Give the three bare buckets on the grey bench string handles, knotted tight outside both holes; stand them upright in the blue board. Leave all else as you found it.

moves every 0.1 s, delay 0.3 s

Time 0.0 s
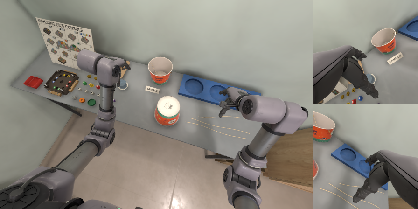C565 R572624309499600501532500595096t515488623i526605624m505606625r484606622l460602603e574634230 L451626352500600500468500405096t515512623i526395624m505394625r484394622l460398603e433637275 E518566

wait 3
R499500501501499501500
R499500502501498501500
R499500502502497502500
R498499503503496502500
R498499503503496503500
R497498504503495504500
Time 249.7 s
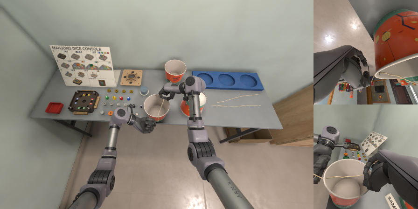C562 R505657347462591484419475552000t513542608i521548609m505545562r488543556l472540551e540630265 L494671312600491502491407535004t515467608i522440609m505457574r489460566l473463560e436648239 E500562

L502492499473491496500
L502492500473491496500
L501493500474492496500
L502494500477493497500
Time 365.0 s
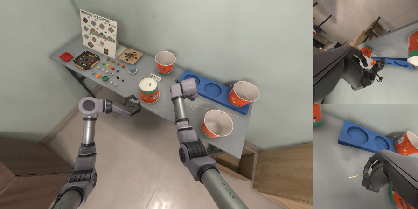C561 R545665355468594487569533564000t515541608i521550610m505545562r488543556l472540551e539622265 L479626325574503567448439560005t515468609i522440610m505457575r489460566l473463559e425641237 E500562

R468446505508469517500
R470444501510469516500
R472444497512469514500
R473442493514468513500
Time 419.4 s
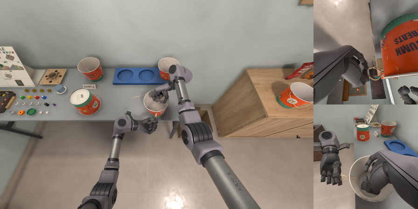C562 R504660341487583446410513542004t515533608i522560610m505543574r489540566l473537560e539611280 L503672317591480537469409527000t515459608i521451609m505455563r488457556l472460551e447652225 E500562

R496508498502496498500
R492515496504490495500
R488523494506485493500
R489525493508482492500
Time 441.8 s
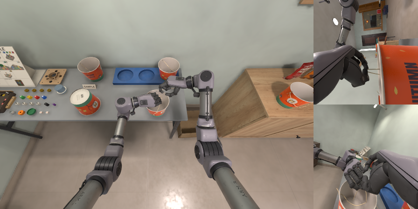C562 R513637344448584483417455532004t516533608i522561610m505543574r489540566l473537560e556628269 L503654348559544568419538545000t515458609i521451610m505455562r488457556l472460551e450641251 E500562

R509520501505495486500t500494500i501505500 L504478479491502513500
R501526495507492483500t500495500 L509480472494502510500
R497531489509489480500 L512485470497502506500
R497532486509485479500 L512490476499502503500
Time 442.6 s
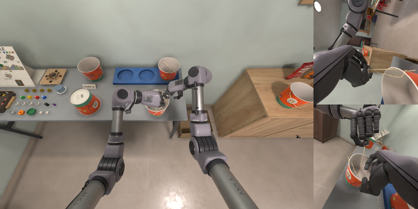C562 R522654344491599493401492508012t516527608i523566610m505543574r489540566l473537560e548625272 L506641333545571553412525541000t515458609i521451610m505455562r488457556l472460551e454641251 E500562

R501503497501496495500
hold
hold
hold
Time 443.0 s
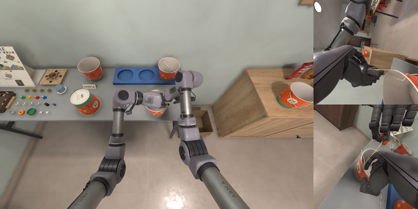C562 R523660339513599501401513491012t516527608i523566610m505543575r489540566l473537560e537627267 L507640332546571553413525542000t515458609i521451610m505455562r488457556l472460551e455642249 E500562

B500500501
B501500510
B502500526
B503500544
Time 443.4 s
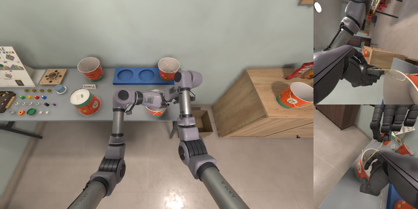C562 R523660339513599501401513491012t516527608i523566610m505543575r489540566l473537560e537626267 L507641332546571553413525542000t515458609i521451610m505455562r488457556l472460551e455642249 E500562

R498500500 B503500557
B504501563
B504501563
B503500557
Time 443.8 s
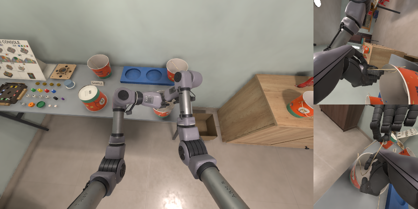C563 R516662336513599501402513488012t516527608i523566610m505543575r489540566l473537560e533628264 L501642328544571554411525539000t515458609i521451610m505455562r488457556l472460551e452644244 E500562

B502500544
B502500527
hold
hold
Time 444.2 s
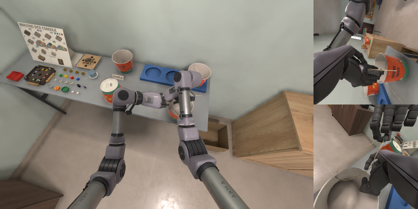C562 R517658338513599501401513491012t516527608i523566610m505543575r489540566l473537560e533624266 L501638331546571553413525542000t515458609i521451610m505455562r488457556l472460551e451640249 E500562

hold
hold
hold
hold
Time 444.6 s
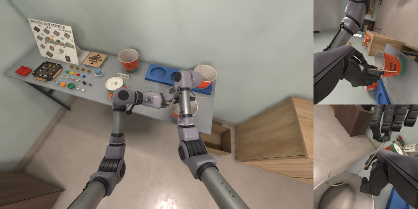C562 R522660337513599500401513494012t516527608i523566610m505543575r489540566l473537560e534626264 L506640330548571551414525545000t515458609i521451610m505455562r488457556l472460551e451642249 E500562

hold
hold
hold
hold
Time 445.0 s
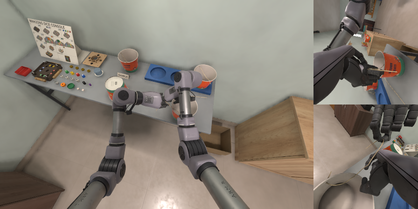C562 R522660337513599500401513494012t516527608i523566610m505543575r489540566l473537560e534626264 L506640330548571551414525545000t515458609i521451610m505455562r488457556l472460551e451642249 E500562

hold
hold
hold
hold
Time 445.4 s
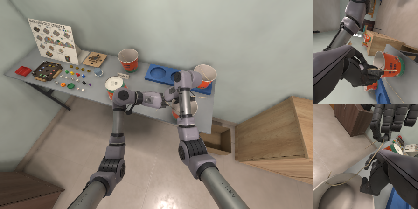C562 R522660337513599500401513494012t516527608i523566610m505543575r489540566l473537560e534626264 L506640330548571551414525545000t515458609i521451610m505455562r488457556l472460551e451642249 E500562

hold
hold
hold
hold
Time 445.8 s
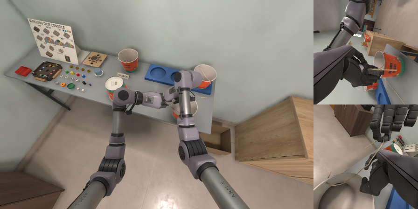C562 R522660337513599500401513494012t516527608i523566610m505543575r489540566l473537560e534626264 L506640330548571551414525545000t515458609i521451610m505455562r488457556l472460551e451642249 E500562

R502508500
R503516500
R504523500
R504523500501501500500
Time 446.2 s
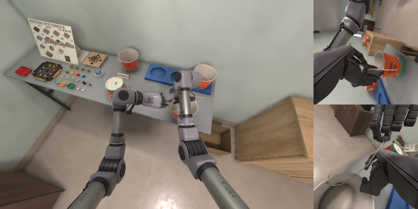C562 R522660337513599500401513494012t516527608i523566610m505543575r489540566l473537560e534626264 L506640330548571551414525545000t515458609i521451610m505455562r488457556l472460551e451642249 E500562

R503519500
R501511500
R500505501
hold
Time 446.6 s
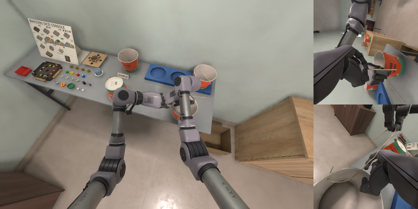C562 R523669337513599501401513495012t516527608i523566610m505543575r489540566l473537560e535628263 L506640330548571551414525545000t515458609i521451610m505455562r488457556l472460551e451642249 E500562

hold
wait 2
Rt500502500i500499500
Rt500506500i500495500
hold
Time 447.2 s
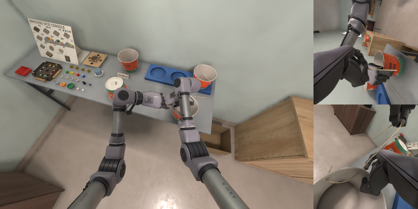C562 R523671337513599501401513495012t516527608i523566610m505543574r489540566l473537560e536629263 L506640330548571551414525545000t515458609i521451610m505455562r488457556l472460551e451642249 E500562

Rt500504500i500495500
Ri500495500
Rt500501500i500495500
Rt500502500i500495500
Rt500498500i500494500
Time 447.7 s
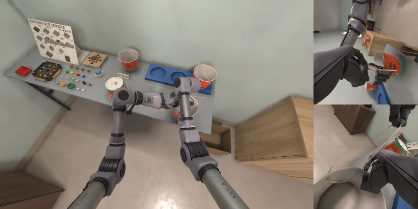C562 R523671337513599501401513495004t516533609i522560610m505543575r489540566l473537560e536629263 L506640330548571551414525545000t515458609i521451610m505455562r488457556l472460551e451642249 E500562

Ri500494500
Rt500501499i500499499
Rt500506498i500497497m500500498r500500499l500500498
Rt501508498i500497497m500500497r500500497l500500497
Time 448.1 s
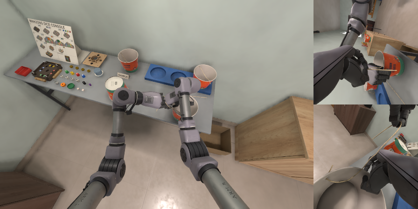C562 R523671337513599501401513495001t516533609i521553610m505543575r489540566l473537560e536629263 L506640330548571551414525545000t515458609i521451610m505455562r488457556l472460551e451642249 E500562

Rm500500497
Rm500500497r500500497l500500497
Rt500504498i500499500m500500497r500500497
Rm500500497l500500498
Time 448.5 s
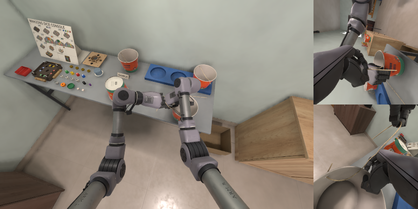C562 R523671337513599501401513495000t516535608i521550607m505544572r489541563l473537557e536629263 L506640330548571551414525545000t515458609i521451610m505455562r488457556l472460551e451642249 E500562

Rt500505498i500498499m500500497r500500497l500501498
Rm500500497r500501497
Rt500504499i500497499m500500497l500501498
Rm500500497
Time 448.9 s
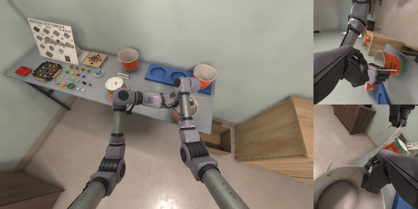C562 R523671337513599501401513495000t516536608i521550608m505544569r489541561l473537555e536629263 L506640330548571551414525545000t515458609i521451610m505455562r488457556l472460551e451642249 E500562

Rr500501499l500501499
Ri500497499
Rt501503499
hold
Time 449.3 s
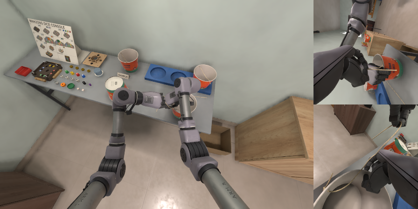C562 R523671337513599501401513495000t515538608i521549608m505545565r488542558l473539553e536629263 L506640330548571551414525545000t515458609i521451610m505455562r488457556l472460551e451642249 E500562

hold
R501500503500504500500 L500500502
R502500508500510500500 L500500504
R503500515500520500500 L500501507
R505501520500528500500 L501501510
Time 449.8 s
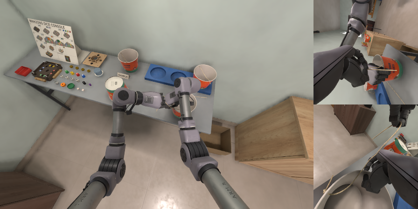C562 R523671337513599501401513497000t515538608i521549608m505545565r488542557l472539552e536629263 L506640330548571551414525545000t515458609i521451610m505455562r488457556l472460551e451641249 E500562

R507501523500533500500 L501501512
R510500524500535500500i500496498 L501501512
R513500522500536500500 L500501512
R515501520501536500500 L500501513
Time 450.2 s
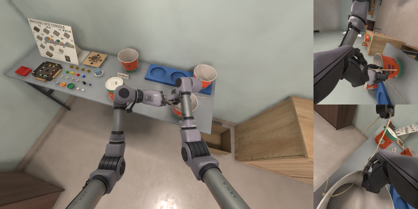C562 R525671345512599495407513533000t516538608i521549609m505545564r488542557l472539552e537628263 L506641334548571551414525545000t515458609i521451610m505455562r488457556l472460551e451640252 E500562

R517501518501536500500 L501501513
R520501516500537500500 L501501513
R522501513500536499500 L501502513
R523501510500536499500 L500502513
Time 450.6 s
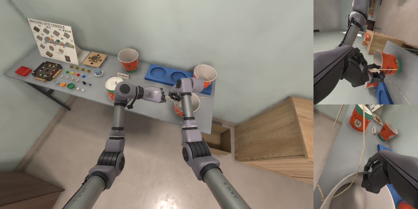C562 R532671354508599490437513576000t515537608i521549609m505545564r488542557l472539552e538629263 L506641340548571551414525545000t515458609i521451610m505455562r488457556l472460551e451637257 E500562

R523501507500536500500 L500501512
R525501504500537500500 L501501513
R525501500500537499500 L501501513
R525501497500537499500 L501501513
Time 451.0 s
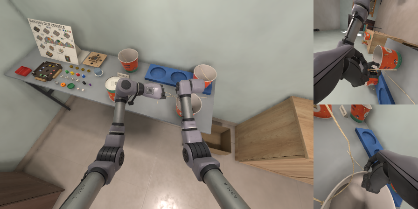C562 R541671358501599487484513598000t515537608i521549609m505545564r488542557l472539552e538630262 L506642345548571551414525545000t515458609i521451610m505455562r488457556l472460551e450633261 E500562

R523501494500536500500 L500501512
R522501492500536500500 L500501512
R520501488500536499500 L500502513
R518501485500537499500 L501502513500499501500
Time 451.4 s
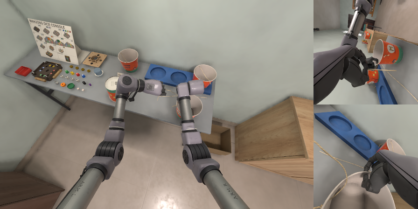C562 R551671357495599488536513592000t515537608i521549609m505545564r488542557l472539552e539631260 L507642351548571551414525545000t515458609i521451610m505455562r488457556l472460551e450629265 E500562

R516501483500537500500 L501501513
R514501482499536500500 L501501512
R511501480499537500500 L500501511
R507501479499536500500 L499501508
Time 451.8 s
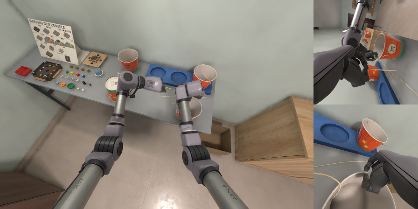C562 R559671352490599493578513561000t515537608i521548609m505545564r488542557l472539552e538632259 L507643356547572551414525544000t515458609i521451610m505455562r488457556l472460551e450625270 E500562

R505501478500535500500 L500501504
R503501480500532500500
R501501485499523500500 L500500500
R499501490499514500500
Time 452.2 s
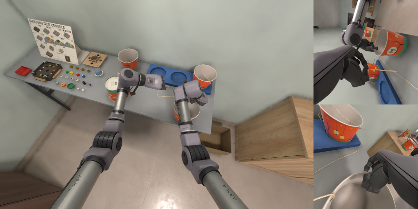C562 R563671344487599498597513519000t515537608i521548609m505545564r488542557l472539552e537632260 L507643360547572551414525544000t515458609i521451610m505455562r488457556l472460551e450622272 E500562

R499501495499507501500
hold
hold
hold
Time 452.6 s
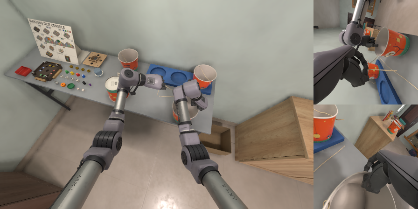C562 R563671339487599502598513488000t515537608i521548609m505545564r488542557l472539552e537631260 L507644360547572552414525544000t515458609i521451610m505455562r488457556l472460551e450621273 E500562

hold
L500500500
hold
hold
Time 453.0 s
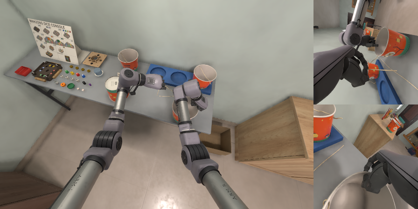C562 R563671339487599501598513488000t515537608i521548609m505545564r488542557l472539552e537631260 L507644360547572552414525544000t515458609i521451610m505455562r488457556l472460551e450621273 E500562

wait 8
Rt501503499i500497497
Rt500501500i500499499
Rt500499500i500500501
Ri500501501
Rt500499500
Rt500499500i500502500
Rt500497500i500503500
Rt501494500i501507500m500500502r500499502l500499501
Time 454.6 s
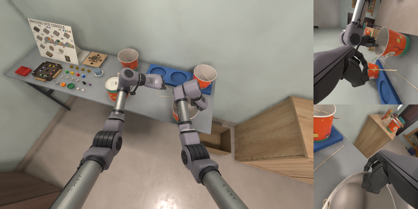C562 R563671339487599501598513488000t515536608i521549609m505545564r488542557l472539552e537631260 L507643360547572552414525544000t515458609i521451610m505455562r488457556l472460551e450621273 E500562

Rt500491500i501512500m500501504r500499505l500499504
Rt500491500i501513500m500499509r500498506l500499505
R500500500t500494500m500499507r500499505l500499505
Rt500498500m500500507r500499504
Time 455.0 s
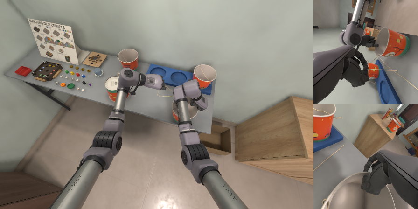C562 R563672339487599501598513488002t516532608i522554609m505545565r488542558l473539553e537631260 L507643360547572552414525544000t515458609i521451610m505455562r488457556l472460551e450621273 E500562

Rt500501500m500500507l500500502
Rt500502500m500501507l500500501
Rm500500507r500500501
hold
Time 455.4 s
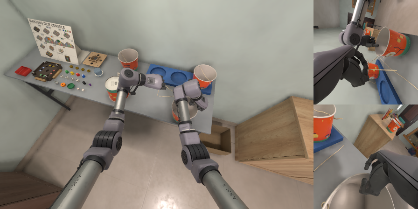C562 R563671339487599501598513488014t515525608i523565609m505544572r489540565l473538558e537631260 L507643360547572552414525544000t515458609i521451610m505455562r488457556l472460551e450621273 E500562

hold
R499499499500497500500
R499494499500493500500m500500501
R500484500500487500500m500500499
